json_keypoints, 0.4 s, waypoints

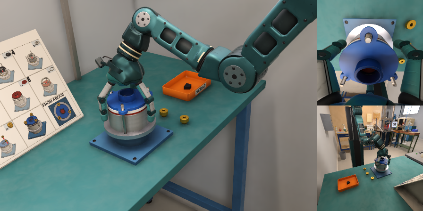R 554 80 959, 0 0 -100, -50 -87 0, 125, tips 0 -71 152, 61 35 152, -61 35 153. Base. Camera -68 735 1494, 54 -67 -51, -80 -59 -6
{"arm": {"points": [553.7, 79.4, 1079.1, 590.1, 142.5, 959.3, 518.1, 17.0, 958.8], "thumb": [0.0, -70.9, 152.1], "index": [61.3, 35.4, 152.4], "middle": [-60.8, 35.1, 152.9]}, "base": [0.0, 0.0, 0.000]}

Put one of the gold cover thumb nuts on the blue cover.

{"arm": {"points": [553.3, 81.4, 1155.3, 589.8, 144.9, 1035.5, 517.4, 18.6, 1035.0], "thumb": [0.0, -70.9, 152.0], "index": [61.2, 35.1, 153.1], "middle": [-61.0, 35.6, 152.9]}}
